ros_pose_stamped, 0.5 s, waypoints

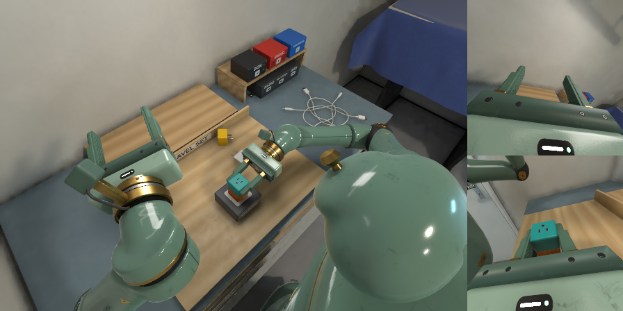R 424 -102 111, 14 97 -21, 99 -14 1, 43. L 511 88 438, 90 -45 0, -43 -87 22, 77. Base. Camera 207 201 737, 37 -48 -80, -78 -62 1
right_pose: {position: {x: 0.4242, y: -0.1018, z: 0.1105}, orientation: {x: -0.587, y: -0.511, z: -0.477, w: 0.409}}
right_gripper: {position: 0.0432}
left_pose: {position: {x: 0.5111, y: 0.0879, z: 0.4380}, orientation: {x: 0.701, y: -0.083, z: 0.667, w: 0.239}}
left_gripper: {position: 0.0770}
base: {forward: 0.0000, left: 0.0000, turn_left: 0.000}

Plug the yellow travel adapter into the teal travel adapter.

right_pose: {position: {x: 0.4245, y: -0.1031, z: 0.1128}, orientation: {x: -0.583, y: -0.510, z: -0.481, w: 0.410}}
right_gripper: {position: 0.0552}
left_pose: {position: {x: 0.5122, y: 0.0876, z: 0.4376}, orientation: {x: 0.702, y: -0.083, z: 0.666, w: 0.239}}
base: {forward: -0.0001, left: 0.0000, turn_left: 0.000}
